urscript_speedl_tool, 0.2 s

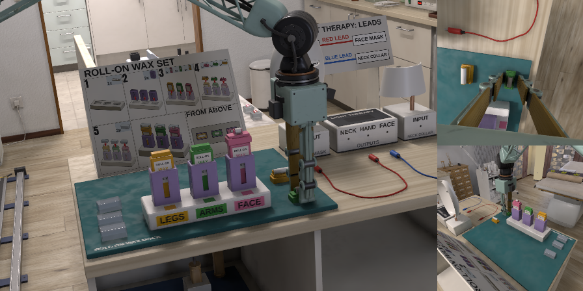R 136 567 1285, 0 100 0, 27 0 -96, 43. Camera 609, -3 33 94, 100 8 0

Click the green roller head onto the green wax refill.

speedl(in_tool([-0.001, 0.003, 0.013, 0.01, -0.02, 0.00]), a=5)
rq_move(232)
